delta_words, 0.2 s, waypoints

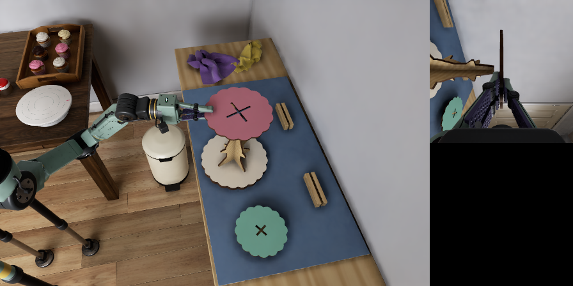R -20 707 603, 100 0 -5, 0 -100 0, 5. Base. Camera 999, 0 82 57, 100 0 0

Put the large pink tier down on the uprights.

R right 1 down 5 ccw 1 close 5 B500500500
